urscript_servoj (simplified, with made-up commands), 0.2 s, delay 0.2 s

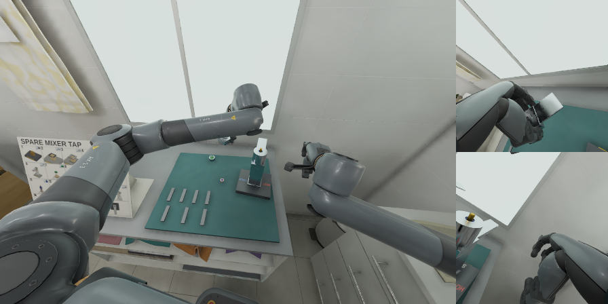R joints 40 65 -53 136 13 -83 83, 550 -144 218, 34 -3 -94, 93 -10 34, 26, tips 17 17 108, 27 75 109, 6 43 75, -13 40 67. L joints 69 46 -61 104 49 -115 115, 615 153 233, 1 1 -100, -56 -83 -1, 38, tips 16 -19 124, 26 -74 125, 6 -74 125, -14 -42 56. Torso joints 645. Base. Head 15 43. Camera 131 23 606, 71 19 -68, 26 -97 0
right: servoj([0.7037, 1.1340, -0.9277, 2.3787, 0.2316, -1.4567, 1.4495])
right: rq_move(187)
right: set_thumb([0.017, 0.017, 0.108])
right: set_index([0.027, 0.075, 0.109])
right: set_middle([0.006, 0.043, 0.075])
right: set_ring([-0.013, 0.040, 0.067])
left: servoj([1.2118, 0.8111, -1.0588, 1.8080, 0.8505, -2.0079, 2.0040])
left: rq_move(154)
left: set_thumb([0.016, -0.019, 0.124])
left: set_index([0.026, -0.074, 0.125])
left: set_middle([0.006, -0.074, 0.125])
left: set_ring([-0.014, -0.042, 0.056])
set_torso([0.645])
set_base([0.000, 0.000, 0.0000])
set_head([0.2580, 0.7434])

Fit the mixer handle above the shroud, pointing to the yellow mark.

right: servoj([0.7037, 1.1344, -0.9285, 2.3787, 0.2312, -1.4558, 1.4501])
right: set_thumb([0.017, 0.018, 0.108])
right: set_index([0.027, 0.076, 0.109])
right: set_middle([0.006, 0.044, 0.074])
left: servoj([1.7297, 0.6114, -1.4548, 1.5625, 1.4824, -2.0148, 2.5863])
left: rq_move(193)
left: set_thumb([0.019, -0.046, 0.117])
left: set_index([0.025, -0.060, 0.122])
left: set_middle([0.006, -0.059, 0.120])
left: set_ring([-0.013, -0.042, 0.056])
set_base([0.000, 0.000, -0.0005])
